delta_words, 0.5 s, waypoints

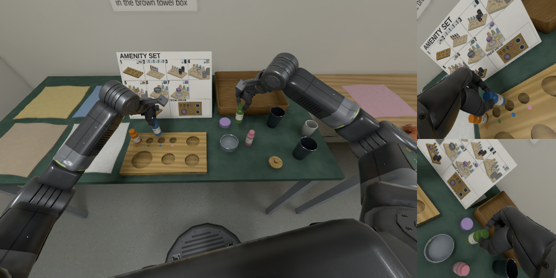R 133 421 478, 0 100 0, -39 0 92, 8, tips 16 31 124, 16 63 125, 7 45 63, -10 42 56, -22 42 51. L -217 460 435, 0 100 0, 4 0 -100, 8, tips 15 -30 124, 16 -61 125, 6 -45 63, -10 -43 56, -22 -42 51. Base. Head -12 52. Camera 593, 0 80 60, 100 0 0

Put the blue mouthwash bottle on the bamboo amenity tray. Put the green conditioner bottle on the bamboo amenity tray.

R left 35 near 17 tipnear 1 ccw 4 close 8t502520493i503481493m500500500r500500500l501500500 L right 7 down 18 near 13 tipaway 0 close 8t502480493i503521492m500500500r500500501l500500500 B500500500
